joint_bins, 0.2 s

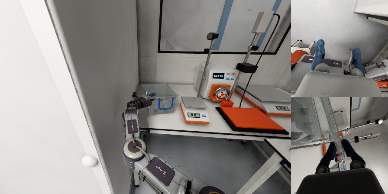R joints 92 17 -93 57 -2 -48 -1, 288 -732 178, -53 -85 0, 0 0 100, 11. L joints 162 -14 57 77 45 -79 13, 307 -51 194, 0 0 -100, 0 -100 0, 72. Torso joints 398. Base. Head -76 30. Camera 182 -88 551, 21 -84 -50, -97 -24 0

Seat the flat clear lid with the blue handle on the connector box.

123 130 125 124 132 124 129 1 128 128 128 128 128 128 128 255 128 128 128 128 128 128
